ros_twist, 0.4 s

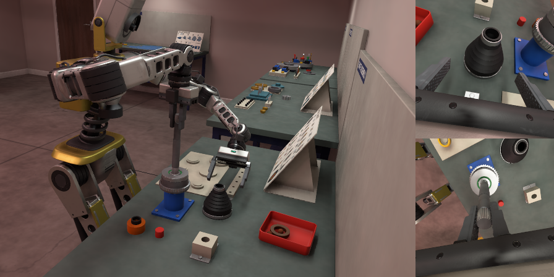R 350 -107 300, -1 -2 -100, 98 -17 0, 20. L 488 14 84, 0 -82 -57, -100 0 0, 110. Base. Camera 745 -1009 632, -29 89 -35, 94 33 7

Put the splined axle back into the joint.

right_twist: {linear: {x: -0.001, y: 0.000, z: -0.010}, angular: {x: 0.00, y: 0.00, z: 0.00}}
right_gripper: {position: 0.000}
left_twist: {linear: {x: 0.000, y: 0.000, z: 0.000}, angular: {x: 0.00, y: 0.00, z: 0.00}}
left_gripper: {position: 0.110}
cmd_vel: {linear: {x: 0.000, y: 0.000}, angular: {z: 0.000}}
